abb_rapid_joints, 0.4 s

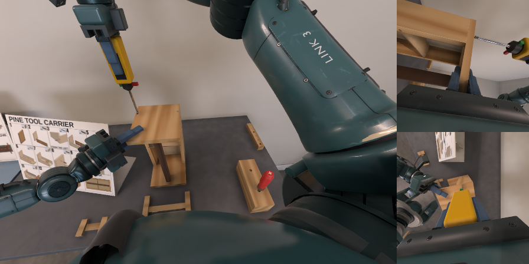R joints 121 -1 -106 44 -57 102 -27, 539 -18 457, 0 -1 -100, 94 -34 0, 42. L joints 82 48 -110 117 96 22 -111, 451 -6 292, 42 -91 0, 0 0 100, 15. Torso joints 482. Base. Head -26 45. Camera 101 -36 593, 64 -31 -70, -44 -90 0
T_ROB_R: MoveAbsJ [121.3,-0.7,-106.3,44.1,-57.0,101.9,-26.6], vmax, fine, tool0;
T_ROB_R: g_MoveTo 41.8;
T_ROB_L: MoveAbsJ [82.1,47.9,-110.0,117.5,95.5,21.6,-111.4], vmax, fine, tool0;
T_ROB_L: g_MoveTo 14.8;
Set_torso [482.2];
Set_base [0.0,0.0,0.0];
Set_head [-25.8,44.8];

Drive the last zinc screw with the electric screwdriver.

T_ROB_R: MoveAbsJ [120.3,-0.5,-106.7,44.9,-57.0,101.4,-25.8], vmax, fine, tool0;
T_ROB_R: g_MoveTo 31.8;
T_ROB_L: MoveAbsJ [82.1,47.9,-110.0,117.3,94.9,21.6,-110.7], vmax, fine, tool0;
T_ROB_L: g_MoveTo 0.0;
Set_head [-25.7,44.8];
